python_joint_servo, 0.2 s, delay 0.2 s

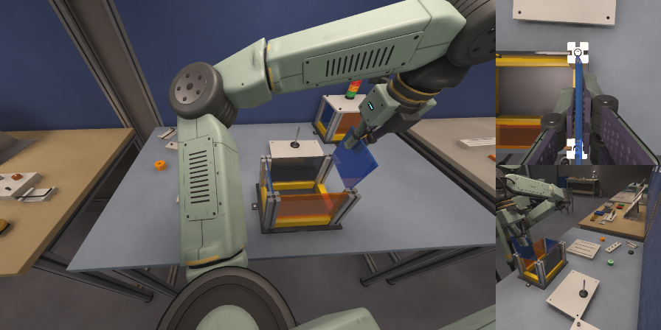R joints -1 119 63 106 73 109 -100, 481 -360 254, 32 -6 -95, -20 -98 0, 4. Torso joints 618. Base. Camera 235 -22 501, 69 -19 -70, -27 -96 0
arm.servo_j([-0.015, 2.069, 1.091, 1.850, 1.273, 1.905, -1.741])
arm.gripper.move(0.004)
torso.move(0.618)
base.move(0.000, 0.000, 0.000)

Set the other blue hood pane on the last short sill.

arm.servo_j([-0.012, 2.042, 1.086, 1.777, 1.224, 1.919, -1.696])
arm.gripper.move(0.000)
